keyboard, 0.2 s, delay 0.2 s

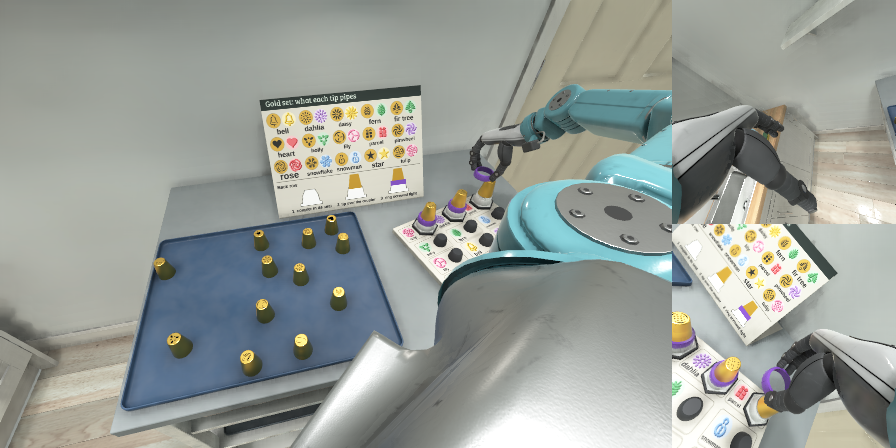R 370 449 619, 0 100 0, -49 0 87, 38, tips 15 19 124, 22 72 125, 4 72 125. L -506 -21 29, 0 100 0, 79 0 -62, 96, tips 15 12 123, 21 -106 124, 4 -106 125. Base. Head -52 46. Camera 1405, 0 72 69, 100 0 0

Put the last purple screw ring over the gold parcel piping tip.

R> d6 f17 w2 x15
